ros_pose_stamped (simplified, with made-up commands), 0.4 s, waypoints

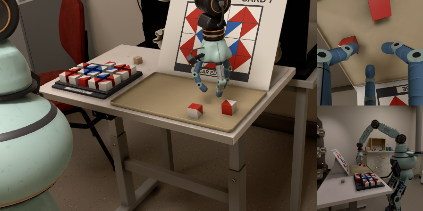R 454 -265 791, 0 0 -100, 70 71 0, 45, tips 0 -30 147, 26 15 146, -26 15 147. Base. Camera -538 -780 1312, 72 52 -45, 55 -83 -9
pose: {position: {x: 0.4544, y: -0.2653, z: 0.7913}, orientation: {x: -0.381, y: -0.925, z: -0.002, w: 0.001}}
gripper: {position: 0.0447}
thumb: {thumb_x: 0.0000, thumb_y: -0.0305, thumb_z: 0.1469}
index: {index_x: 0.0264, index_y: 0.0150, index_z: 0.1464}
middle: {middle_x: -0.0262, middle_y: 0.0151, middle_z: 0.1466}
base: {forward: 0.0000, left: 0.0000, turn_left: 0.000}

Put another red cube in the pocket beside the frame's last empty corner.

pose: {position: {x: 0.4439, y: -0.3128, z: 0.7809}, orientation: {x: -0.381, y: -0.924, z: 0.001, w: 0.000}}
gripper: {position: 0.0446}
thumb: {thumb_x: 0.0000, thumb_y: -0.0306, thumb_z: 0.1469}
index: {index_x: 0.0270, index_y: 0.0151, index_z: 0.1464}
middle: {middle_x: -0.0263, middle_y: 0.0151, middle_z: 0.1465}
base: {forward: -0.0002, left: 0.0001, turn_left: 0.000}
